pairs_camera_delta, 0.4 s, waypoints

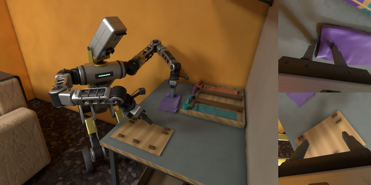R 17 121 829, 48 53 70, 64 33 -69, 100. L 251 13 1262, -1 92 40, -35 37 -86, 46. Base. Camera 1321, -1 -90 -44

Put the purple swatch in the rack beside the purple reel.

L: position x=+0 y=+6 z=+3 | base forward=+0 left=+0 turn_left=+0.0
